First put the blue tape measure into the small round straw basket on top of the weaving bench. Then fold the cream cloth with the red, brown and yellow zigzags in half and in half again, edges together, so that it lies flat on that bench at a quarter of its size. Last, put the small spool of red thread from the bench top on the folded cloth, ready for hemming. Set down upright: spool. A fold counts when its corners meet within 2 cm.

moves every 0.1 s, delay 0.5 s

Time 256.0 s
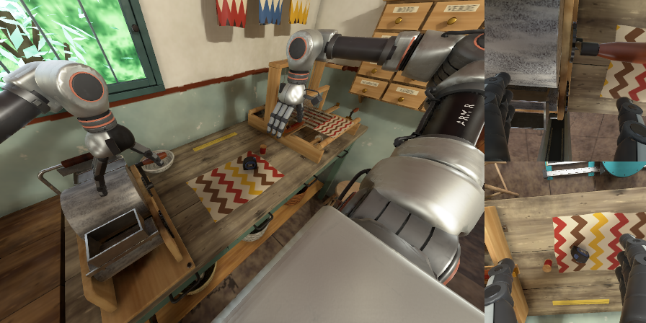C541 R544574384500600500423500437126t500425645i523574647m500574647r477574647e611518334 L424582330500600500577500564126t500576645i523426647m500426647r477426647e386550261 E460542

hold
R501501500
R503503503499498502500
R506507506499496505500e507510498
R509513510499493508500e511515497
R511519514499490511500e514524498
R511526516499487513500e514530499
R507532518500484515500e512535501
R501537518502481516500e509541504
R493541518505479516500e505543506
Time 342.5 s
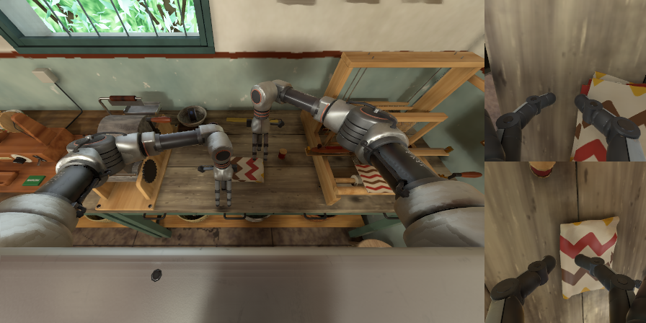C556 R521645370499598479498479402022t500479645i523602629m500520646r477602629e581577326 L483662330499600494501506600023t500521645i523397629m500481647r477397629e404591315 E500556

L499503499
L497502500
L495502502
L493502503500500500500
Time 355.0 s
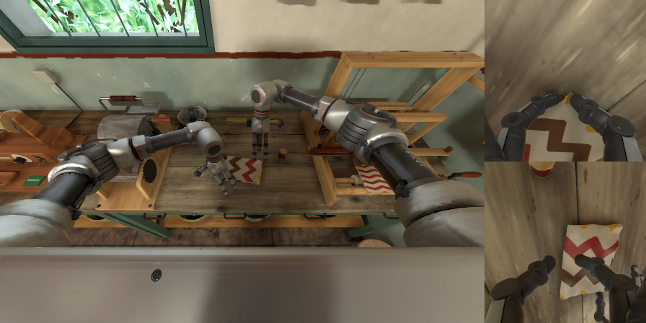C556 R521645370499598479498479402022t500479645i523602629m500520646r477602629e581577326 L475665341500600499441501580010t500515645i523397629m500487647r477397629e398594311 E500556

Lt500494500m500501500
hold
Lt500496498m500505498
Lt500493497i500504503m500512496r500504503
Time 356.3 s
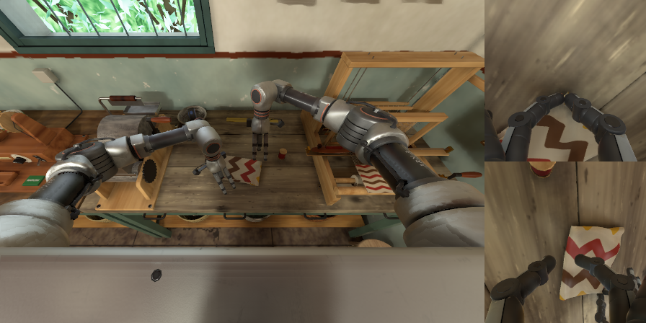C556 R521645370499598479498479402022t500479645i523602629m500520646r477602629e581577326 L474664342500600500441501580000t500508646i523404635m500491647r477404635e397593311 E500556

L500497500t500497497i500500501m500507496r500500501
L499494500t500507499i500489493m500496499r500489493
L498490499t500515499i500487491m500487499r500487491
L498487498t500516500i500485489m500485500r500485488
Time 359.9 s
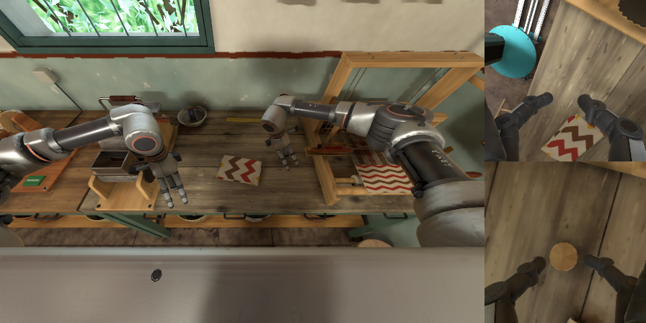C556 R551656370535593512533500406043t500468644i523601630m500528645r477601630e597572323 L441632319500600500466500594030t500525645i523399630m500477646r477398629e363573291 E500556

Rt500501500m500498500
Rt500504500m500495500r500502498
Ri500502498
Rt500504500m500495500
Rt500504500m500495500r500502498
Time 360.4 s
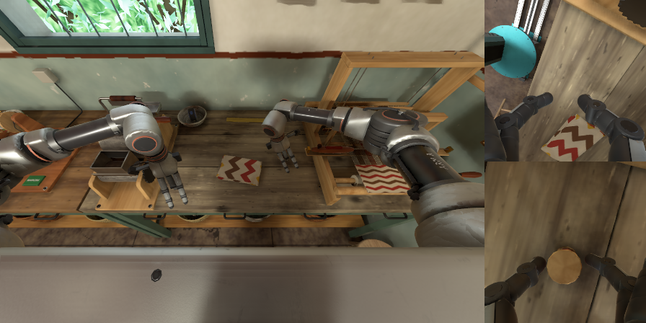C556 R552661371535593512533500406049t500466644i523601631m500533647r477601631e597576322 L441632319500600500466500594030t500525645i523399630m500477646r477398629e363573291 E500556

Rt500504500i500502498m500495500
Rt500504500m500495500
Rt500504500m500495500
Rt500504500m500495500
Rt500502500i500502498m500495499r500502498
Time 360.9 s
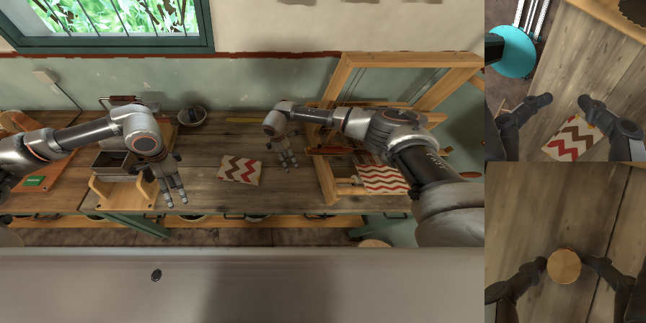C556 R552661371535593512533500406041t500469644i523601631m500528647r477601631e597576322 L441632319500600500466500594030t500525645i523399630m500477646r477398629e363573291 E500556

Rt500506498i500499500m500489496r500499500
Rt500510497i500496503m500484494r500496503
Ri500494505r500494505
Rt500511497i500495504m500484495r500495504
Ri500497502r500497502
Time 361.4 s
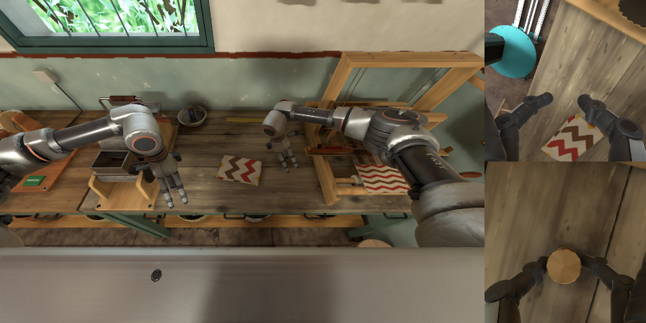C556 R552661371535593512533500406032t500473645i523600632m500523647r477600632e597576322 L441632319500600500466500594030t500525645i523399630m500477646r477398629e363573291 E500556

Ri500497502r500497502
hold
Ri500497502r500497502
hold
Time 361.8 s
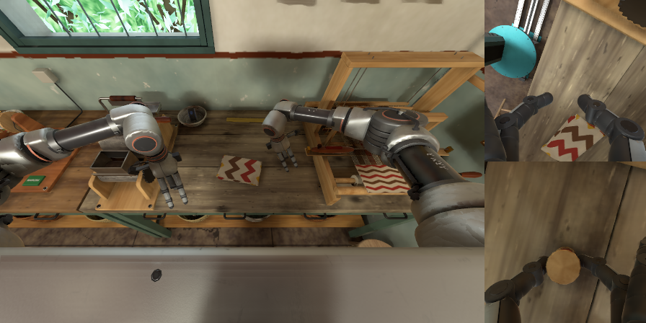C556 R552661371535593512533500406030t500474644i523591639m500521646r477591639e597576322 L441632319500600500466500594030t500525645i523399630m500477646r477398629e363573291 E500556

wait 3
R498491499
R494482497
R483477495
R472477491
R462481488
R456486486
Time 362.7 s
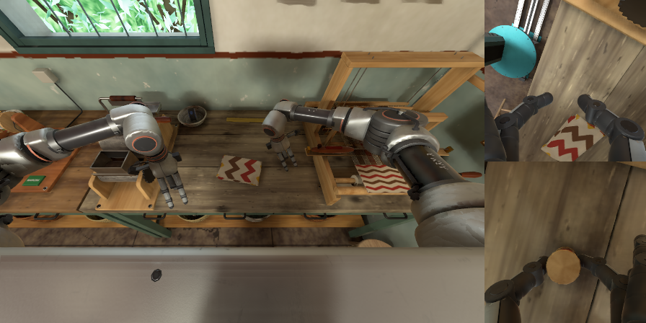C556 R552661371535593512533500406030t500474644i523587641m500522646r477587641e597576322 L441632319500600500466500594030t500525645i523399630m500477646r477398629e363573291 E500556

R453492485
R451497484
R451499483
R452499484
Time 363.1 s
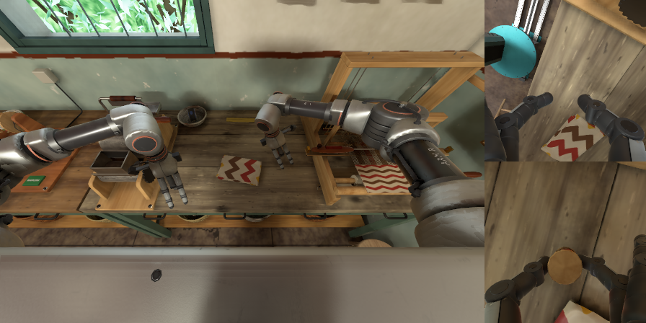C556 R543651368534593513533500406027t500475644i523587641m500520646r477587641e594572324 L441632319500600500466500594030t500525645i523399630m500477646r477398629e363573291 E500556

R455501485
R459504486
R468508489
R477512492
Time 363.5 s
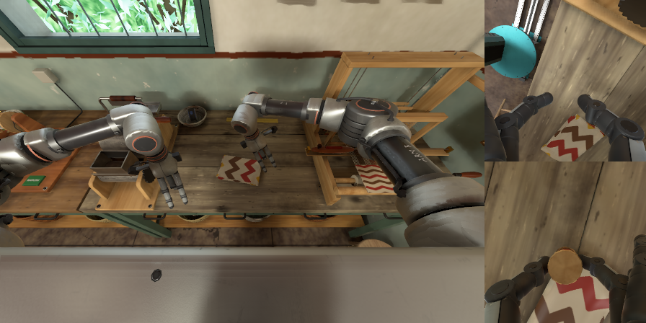C556 R521648361535593512533500406027t500475644i523587641m500520646r477587641e579572327 L441632319500600500466500594030t500525645i523399630m500477646r477398629e363573291 E500556

R484515495
R488515497
R493510498
hold
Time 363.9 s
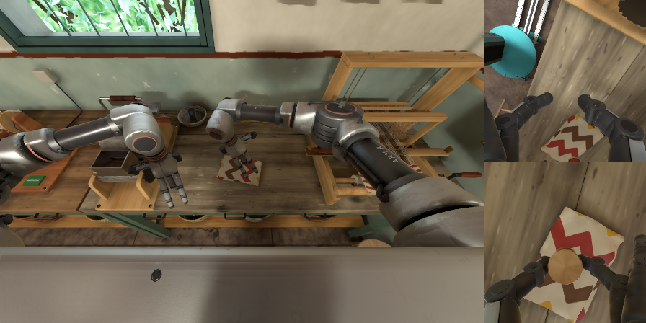C556 R502649354535593512533500406027t500475644i523587641m500520646r477587641e562574327 L441632319500600500466500594030t500525645i523399630m500477646r477398629e363573291 E500556

hold
hold
hold
R500505500
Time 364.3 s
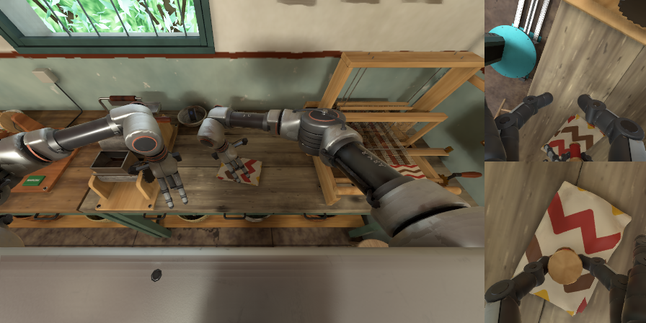C556 R495655352535593512533500406027t500475644i523587641m500520646r477587641e553578325 L441632319500600500466500594030t500525645i523399630m500477646r477398629e363573291 E500556

R500511500
R500511500
R500508500
hold
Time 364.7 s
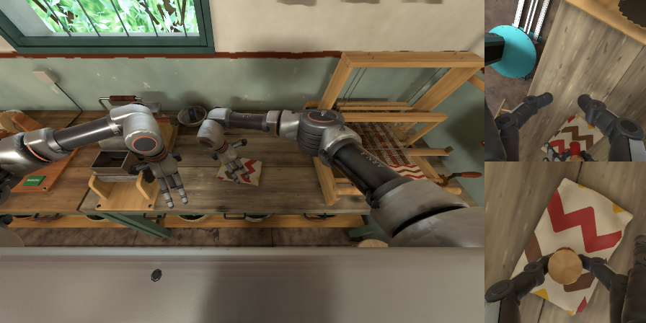C556 R495655352535593512533500406027t500475644i523587641m500520646r477587641e552578325 L441632319500600500466500594030t500525645i523399630m500477646r477398629e363573291 E500556

hold
hold
Rt500505499m500493498
Rt500499500m500499500
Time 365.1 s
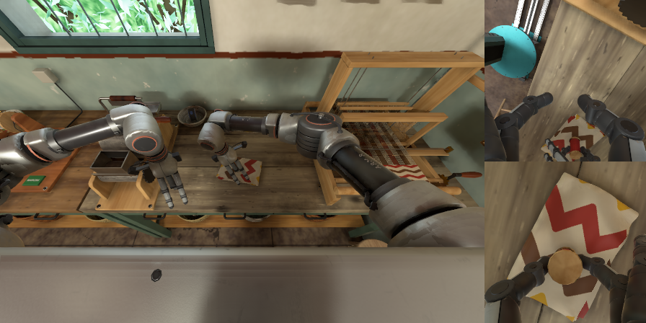C556 R495659352535593512533500406027t500475644i523587641m500520646r477587641e552580325 L441632319500600500466500594030t500525645i523399630m500477646r477398629e363573291 E500556

Rm500501500
Rt500498500m500502500
Rt500498500m500502500
Rt500497500m500502500
Rt500491500i500506496m500510500r500506496
Rt500489500i500508494m500513500r500508494
hold
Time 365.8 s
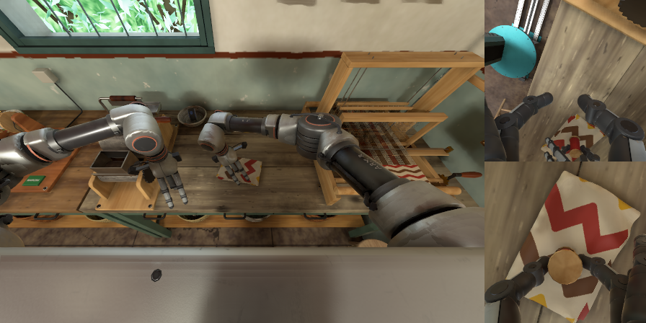C556 R495660352535593512533500406029t500474644i523587641m500521646r477587641e552581324 L441632319500600500466500594030t500525645i523399630m500477646r477398629e363573291 E500556

Rt500495500i500504497r500504497
Ri500505496r500505496
Ri500511491r500511491
hold
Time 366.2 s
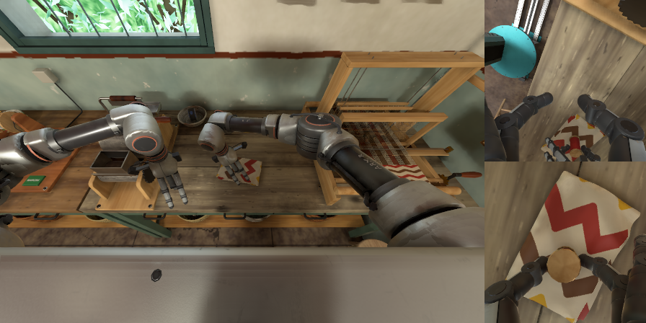C556 R495660352535593512533500406036t500471645i523588641m500524647r477588641e552581324 L441632319500600500466500594030t500525645i523399630m500477646r477398629e363573291 E500556

hold
R499489500
R498477499
R497470498
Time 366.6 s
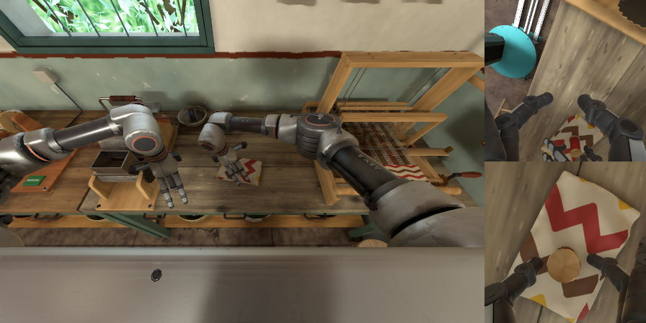C556 R495660352535593512533500406055t500463645i523593637m500535647r477593637e552581324 L441632319500600500466500594030t500525645i523399630m500477646r477398629e363573291 E500556

R499467498
R508467497499500502500
R519469495498500504500
R531472493497500506500
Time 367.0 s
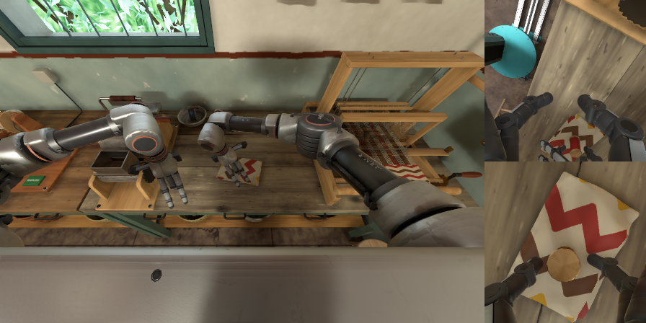C556 R495658352535593512533500406055t500463645i523602630m500535647r477602630e552580325 L441632319500600500466500594030t500525645i523399630m500477646r477398629e363573291 E500556

R539474492497500507500
R541476493497500507500
R538478493497500506500
R530482495497500505500
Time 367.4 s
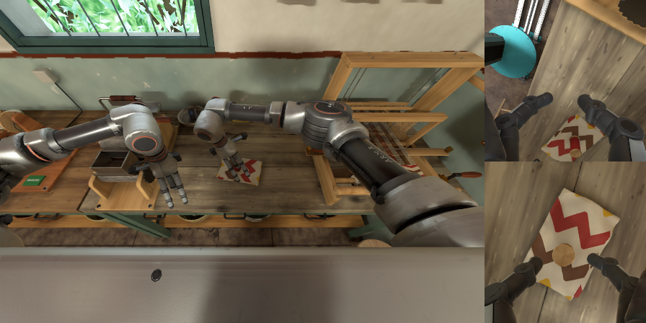C556 R496644351533594512534500406055t500463645i523603629m500535647r477603629e557572327 L441632319500600500466500594030t500525645i523399630m500477646r477398629e363573291 E500556

R521487497497500504500
R511494498
hold
R500500500
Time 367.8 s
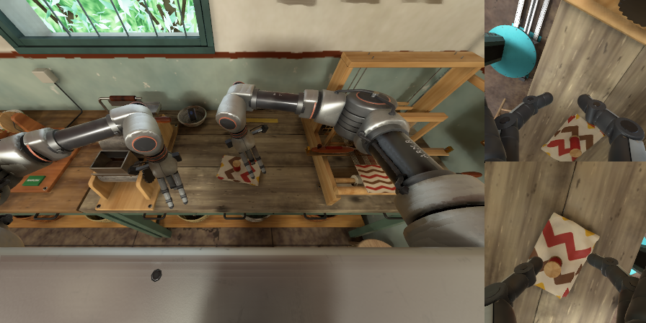C556 R511632348523597510534501406055t500463645i523603629m500535647r477603629e578567328 L441632319500600500466500594030t500525645i523399630m500477646r477398629e363573291 E500556

hold
hold
hold
hold
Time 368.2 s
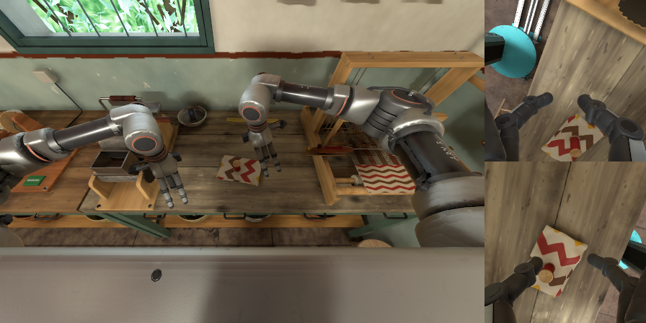C556 R520626346517598507534500406055t500463645i523603629m500535647r477603629e592565326 L441632319500600500466500594030t500525645i523399630m500477646r477398629e363573291 E500556

hold
hold
hold
hold
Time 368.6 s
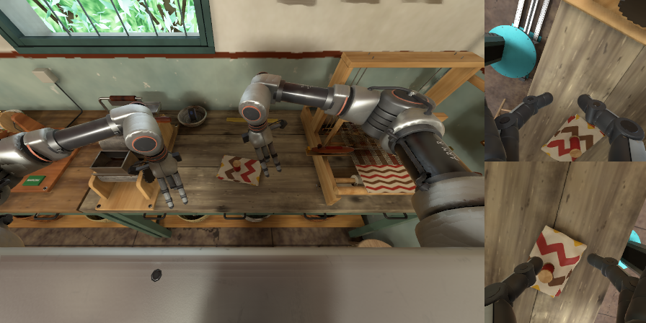C556 R521626346517598506534500406055t500463645i523603629m500535647r477603629e592565326 L441632319500600500466500594030t500525645i523399630m500477646r477398629e363573291 E500556

hold
hold
hold
hold
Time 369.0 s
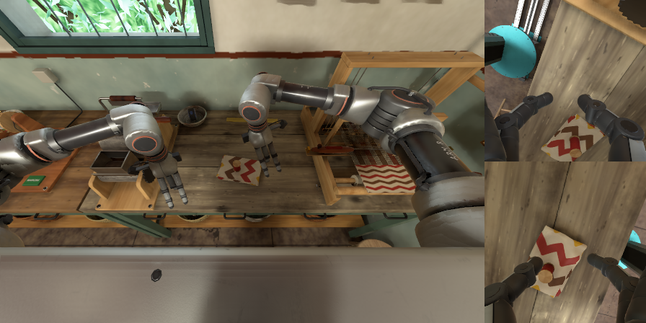C556 R521626346518598506534500406055t500463645i523603629m500535647r477603629e592565326 L441632319500600500466500594030t500525645i523399630m500477646r477398629e363573291 E500556

hold
hold
hold
hold
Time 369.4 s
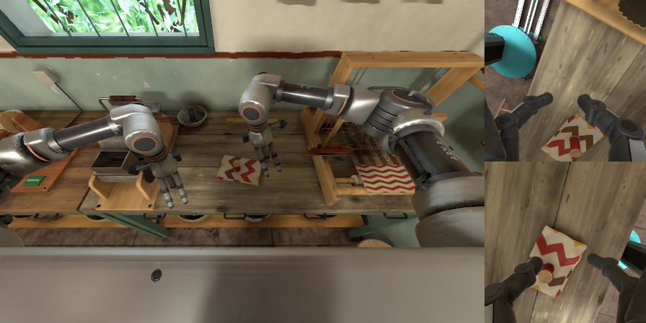C556 R521626346518598506534500406055t500463645i523603629m500535647r477603629e592565326 L441632319500600500466500594030t500525645i523399630m500477646r477398629e363573291 E500556

done
